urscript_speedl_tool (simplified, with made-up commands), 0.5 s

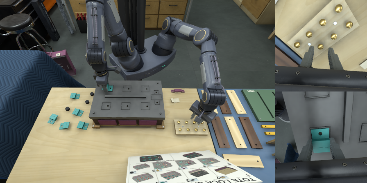R -185 623 490, 0 100 1, -1 1 -100, 39. L 315 708 323, 0 100 0, -69 0 72, 33. Base. Camera 770, -1 81 59, 100 1 0

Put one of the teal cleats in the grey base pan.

right: speedl(in_tool([0.000, 0.001, 0.000, 0.00, 0.00, 0.00]), a=5)
right: rq_move(139)
left: speedl(in_tool([0.000, 0.000, 0.000, 0.00, 0.00, 0.00]), a=5)
left: rq_move(179)
set_base([0.000, 0.000, 0.000])
